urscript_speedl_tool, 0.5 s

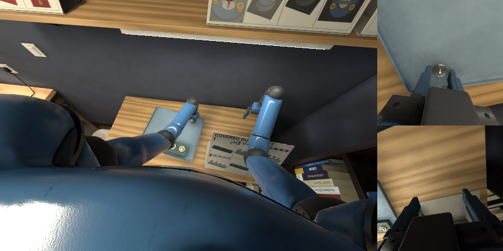R 403 680 396, 0 100 0, 97 0 -25, 94. L 26 859 481, 0 100 0, -78 0 63, 37. Base. Camera 892, 0 89 45, 100 0 0

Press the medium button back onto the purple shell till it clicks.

speedl(in_tool([0.000, 0.000, 0.000, 0.00, 0.00, 0.00]), a=5) # right
rq_move(0) # right
speedl(in_tool([0.000, -0.001, 0.008, -0.01, -0.01, 0.00]), a=5) # left
rq_move(255) # left
set_base([0.000, 0.000, 0.000])
